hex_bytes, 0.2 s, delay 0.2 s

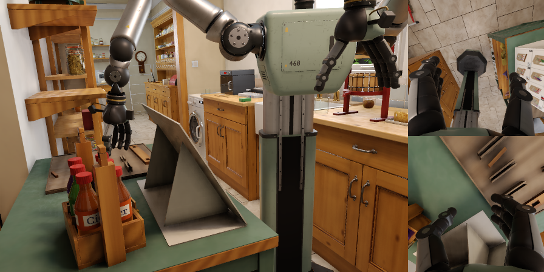R -304 251 951, -15 99 3, 16 0 99, 67, tips 0 -47 145, 23 36 147, 0 37 147, -23 37 147. L 322 52 656, 0 100 0, -100 0 -3, 126, tips 0 76 145, 23 -74 147, 0 -74 147, -23 -74 147. Base. Camera 1227, -1 23 97, 100 5 0

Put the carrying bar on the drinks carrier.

8AD9E085F7C67B49D98EC8007EA8008007D27FA8007E07FA8007E77FA800800800800800800000800800800800800800800800800800800800800800800
